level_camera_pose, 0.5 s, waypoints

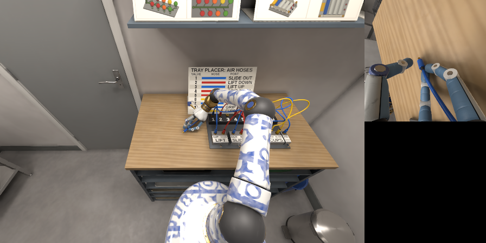R 41 708 546, -58 76 -30, 67 65 36, 19, tips 0 -36 146, 7 4 147, -8 5 147. Base. Head 0 50. Camera 738, 0 77 64, 100 0 0
R510677386442576470567565536019t500500500i500500500m500500500 B500500500 E500500

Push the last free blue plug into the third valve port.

R510677386442576470567565535013t500510502
